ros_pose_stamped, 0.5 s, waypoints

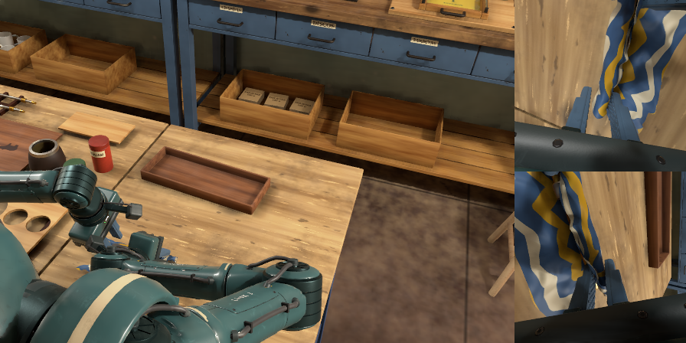R 440 -38 29, 76 1 -64, 64 0 76, 14. L 437 73 38, 30 0 -95, -95 0 -30, 24. Base. Camera -148 -415 816, 74 23 -63, 33 -94 4
right_pose: {position: {x: 0.4398, y: -0.0381, z: 0.0287}, orientation: {x: 0.641, y: 0.642, z: 0.300, w: 0.296}}
right_gripper: {position: 0.0136}
left_pose: {position: {x: 0.4369, y: 0.0734, z: 0.0377}, orientation: {x: -0.700, y: 0.698, z: -0.109, w: 0.108}}
left_gripper: {position: 0.0243}
base: {forward: 0.0000, left: 0.0000, turn_left: 0.000}

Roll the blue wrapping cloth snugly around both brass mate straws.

right_pose: {position: {x: 0.4395, y: -0.0384, z: 0.0289}, orientation: {x: 0.641, y: 0.643, z: 0.300, w: 0.295}}
right_gripper: {position: 0.0099}
left_pose: {position: {x: 0.4370, y: 0.0732, z: 0.0378}, orientation: {x: -0.707, y: 0.706, z: -0.036, w: 0.039}}
left_gripper: {position: 0.0203}
base: {forward: 0.0000, left: -0.0002, turn_left: 0.000}
